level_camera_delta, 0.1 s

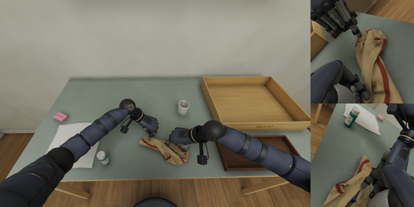R 95 597 251, 0 100 0, -94 0 34, 32, tips 15 14 124, 15 80 126, 6 44 74, -10 41 65, -21 39 59. L -25 653 346, 0 100 0, -98 0 22, 0, tips 6 -50 119, 19 -43 121, 6 -45 63, -10 -43 56, -22 -42 51. Base. Head 0 49. Camera 674, 0 75 66, 100 0 0

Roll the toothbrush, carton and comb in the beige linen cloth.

R498499498500501500507t500494500i500504500m500500500r500500499l500499501 L500500500t511492497i500507496m500500500r500500500l500500500 B500500500
